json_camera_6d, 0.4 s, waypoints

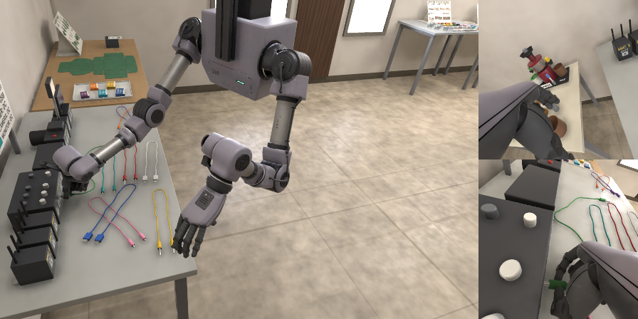R -644 142 1244, -30 92 26, -3 -28 96, 1, tips 13 34 107, 22 55 109, 5 45 63, -12 43 56, -28 40 51. L -108 187 832, -6 82 57, 67 -39 63, 96, tips 15 12 123, 26 -106 124, 5 -106 125, -16 -106 122, -40 -102 103. Base. Camera 897, 6 -82 -57
{"right": {"position": [-0.644, 0.142, 1.244], "rotation": [-0.952, -0.284, -0.114, -0.029, -0.285, 0.958], "gripper": 0.001, "thumb": [0.013, 0.034, 0.107], "index": [0.022, 0.055, 0.109], "middle": [0.005, 0.045, 0.063], "ring": [-0.012, 0.043, 0.056], "little": [-0.028, 0.040, 0.051]}, "left": {"position": [-0.108, 0.187, 0.832], "rotation": [-0.737, -0.424, 0.526, 0.672, -0.389, 0.630], "gripper": 0.096, "thumb": [0.015, 0.012, 0.123], "index": [0.026, -0.106, 0.124], "middle": [0.005, -0.106, 0.125], "ring": [-0.016, -0.106, 0.122], "little": [-0.040, -0.102, 0.103]}, "base": [0.000, 0.000, 0.000]}

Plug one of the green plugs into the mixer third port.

{"right": {"position": [-0.649, 0.142, 1.241], "rotation": [-0.952, -0.284, -0.118, -0.033, -0.285, 0.958], "gripper": 0.000, "thumb": [0.018, 0.051, 0.099], "index": [0.021, 0.038, 0.098], "middle": [0.005, 0.045, 0.063], "ring": [-0.012, 0.043, 0.056], "little": [-0.027, 0.040, 0.052]}, "left": {"position": [-0.109, 0.187, 0.832], "rotation": [-0.738, -0.424, 0.526, 0.672, -0.388, 0.630], "gripper": 0.096, "thumb": [0.015, 0.012, 0.123], "index": [0.026, -0.105, 0.124], "middle": [0.005, -0.106, 0.125], "ring": [-0.016, -0.106, 0.122], "little": [-0.040, -0.102, 0.103]}, "base": [0.000, 0.000, 0.000]}
